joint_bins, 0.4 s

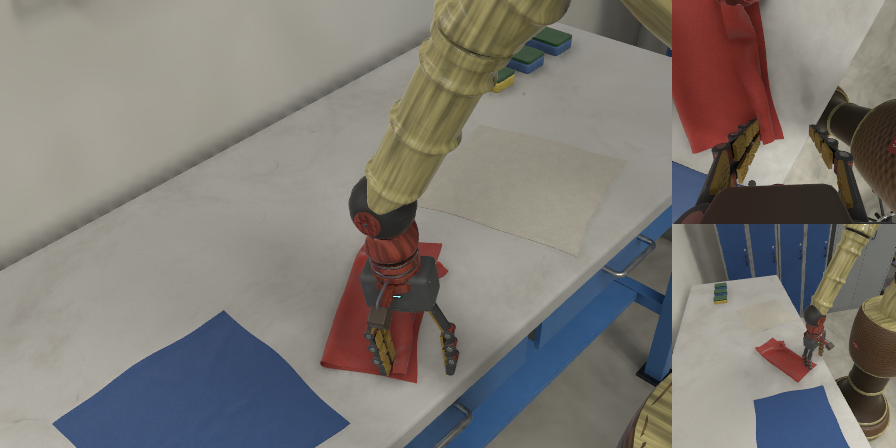R joints -11 18 37 100 -5 32 77, 481 77 29, -12 -7 -99, -86 -48 14, 80. Torso joints 324. Camera -4 592 868, 60 -49 -63, -68 -73 -8

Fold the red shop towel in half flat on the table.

132 123 122 127 130 137 119 147 128
